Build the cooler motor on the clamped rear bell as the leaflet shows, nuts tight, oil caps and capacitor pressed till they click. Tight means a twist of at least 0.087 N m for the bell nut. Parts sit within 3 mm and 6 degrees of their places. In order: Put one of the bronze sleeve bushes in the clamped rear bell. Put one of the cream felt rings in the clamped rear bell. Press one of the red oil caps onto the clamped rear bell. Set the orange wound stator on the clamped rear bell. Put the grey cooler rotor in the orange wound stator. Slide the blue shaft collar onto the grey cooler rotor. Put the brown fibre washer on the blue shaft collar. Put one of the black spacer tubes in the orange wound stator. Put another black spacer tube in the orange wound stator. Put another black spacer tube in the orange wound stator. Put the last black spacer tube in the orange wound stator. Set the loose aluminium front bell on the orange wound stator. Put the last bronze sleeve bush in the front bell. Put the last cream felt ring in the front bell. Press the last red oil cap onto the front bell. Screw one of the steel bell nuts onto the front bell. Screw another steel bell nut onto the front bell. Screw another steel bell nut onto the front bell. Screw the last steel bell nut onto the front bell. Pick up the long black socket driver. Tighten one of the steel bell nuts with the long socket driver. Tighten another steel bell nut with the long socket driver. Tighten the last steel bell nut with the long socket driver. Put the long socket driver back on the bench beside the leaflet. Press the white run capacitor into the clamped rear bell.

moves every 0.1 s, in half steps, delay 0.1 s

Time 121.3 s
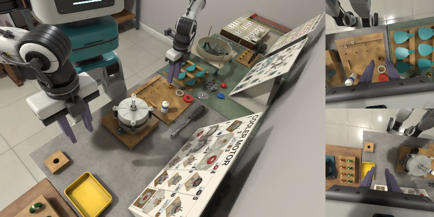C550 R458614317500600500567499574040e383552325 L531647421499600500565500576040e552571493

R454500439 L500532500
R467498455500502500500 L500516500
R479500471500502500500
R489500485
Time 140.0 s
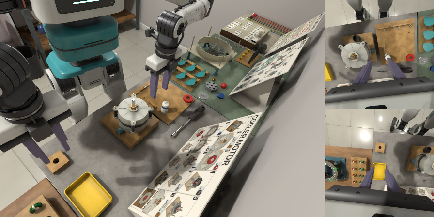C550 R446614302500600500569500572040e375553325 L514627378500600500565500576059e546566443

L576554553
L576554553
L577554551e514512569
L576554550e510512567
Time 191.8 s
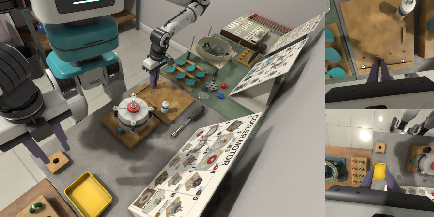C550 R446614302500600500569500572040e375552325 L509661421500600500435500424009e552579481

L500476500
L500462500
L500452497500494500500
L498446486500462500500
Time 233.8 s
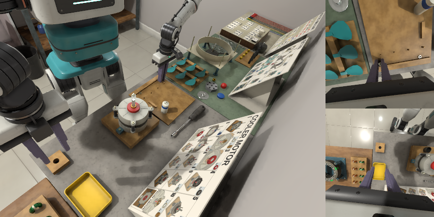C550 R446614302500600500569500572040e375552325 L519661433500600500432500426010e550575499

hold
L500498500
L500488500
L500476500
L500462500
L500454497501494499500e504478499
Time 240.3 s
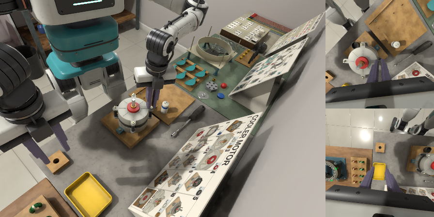C550 R446614302500600500569500572040e375553325 L506633364500600499598501519009e539570431

L508500500501610499500
L507500499501610499500
L507500499500610500500
L507500496500612500500e500494500
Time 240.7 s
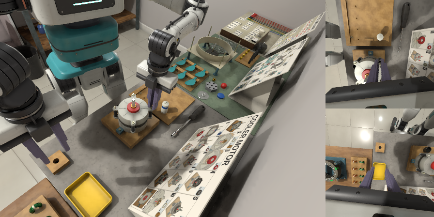C550 R446614302500600500569500572040e375553325 L507633363500600500580500440009e539569432

L506500495500612500500e496490493
L505500493499610499500e496492493
L502500493499610499500
L502500493499610499500
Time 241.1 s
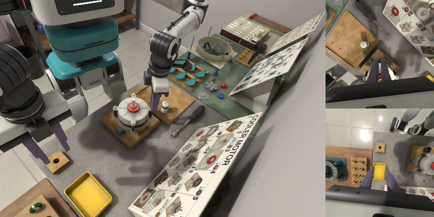C550 R446614302500600500569500572040e375553325 L508633362500600500508500400009e539568431

L499500493499610499500
L499500493500610500500
L496500493500610500500e496496496
L495500494500610500500e497490497
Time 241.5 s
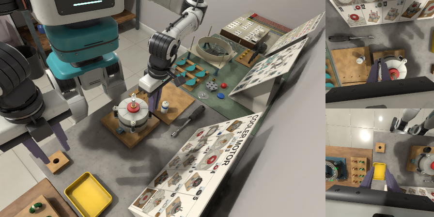C550 R446614302500600500569500572040e375553325 L508633361500600501431500427009e538569429

L493500495497612500500e499496499
L493500498499612501500e500500500
L493500498500602500514
L496500498500564500507
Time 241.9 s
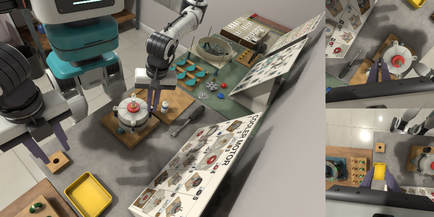C550 R446614302500600500569500572040e375552325 L506633360500600500400500502009e537567429

hold
hold
hold
hold
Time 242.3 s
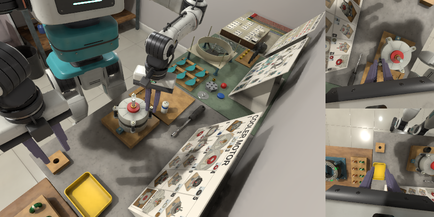C550 R446614302500600500569500572040e375553325 L506633360500600500402500521016e537568428

L500500500500492500500
L504500502500452500500
L507500502500408500500e503498503
L506500503500390500500
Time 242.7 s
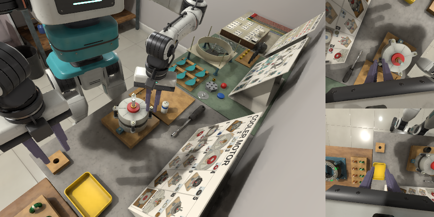C550 R446614302500600500569500572040e375553325 L507633360500600500400500496016e537568428

L507500505500386500500
L505500506500384500500
L503500506500384500500e503500503
L501502507500386500500
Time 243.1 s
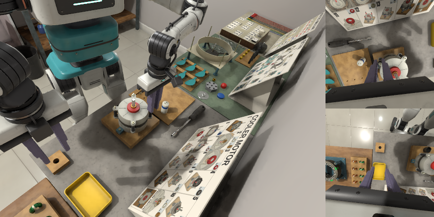C550 R446614302500600500569500572040e375553325 L508633361500600500439500421016e538568430

L500500506500386500500
L498500507501386501500e501500501
L497500506501386501500
L498500504501384499500
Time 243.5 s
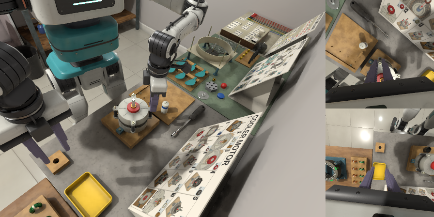C550 R446614302500600500569500572040e375553325 L508633362500600500510500401016e539569431

L497502503501384499500e500498500
L496500501500386500500
L496498501500386500500
L496500501500384500500
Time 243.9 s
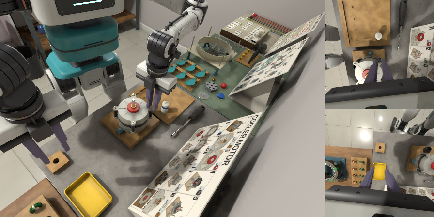C550 R446614302500600500569500572040e375553325 L507633363500600500588500453016e539569431

L494500500500384500500
L497500497500386500500e499498499
L499500496500386500500
L500500497500386500500
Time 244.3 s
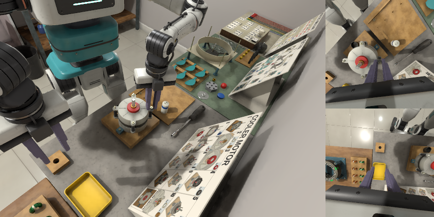C550 R446614302500600500569500572040e375553325 L506633362500600500593500538016e538570430

L499500499500386500500
L500500497499384501500e500502500
L501500499499384501500
L503500500500386500500
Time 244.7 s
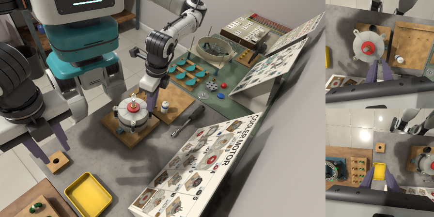C550 R446614302500600500569500572040e375553325 L506633362500600500541500591016e538571430

L500500500500394500484
L500500500500434500500
L500500500500476500500
hold
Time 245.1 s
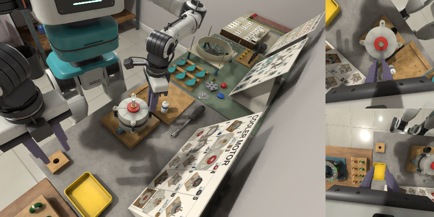C550 R446614302500600500569500572040e375553325 L506633362500600500469500595014e538572430

hold
hold
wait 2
L500500500500550500500e503492503
L500500500500598500500
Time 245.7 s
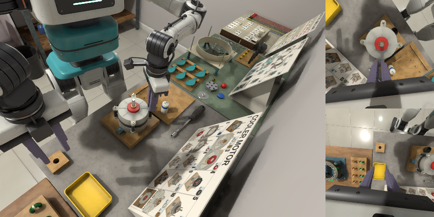C550 R446614302500600500569500572040e375553325 L506633362500600500473500596009e538572430

L500500500500614500500
L500500500500614500500
L500500500500614500500e501492501
L500500500500614500500
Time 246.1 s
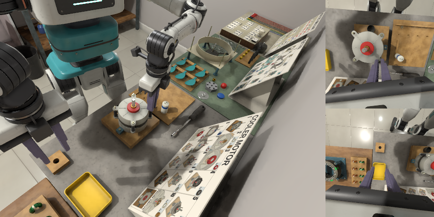C550 R446614302500600500569500572040e375553325 L506633362500600500556500583009e538571430

L500500500500614500500
L500500500500616500500
L500500500500616500500e499492496
L500500500500614500500
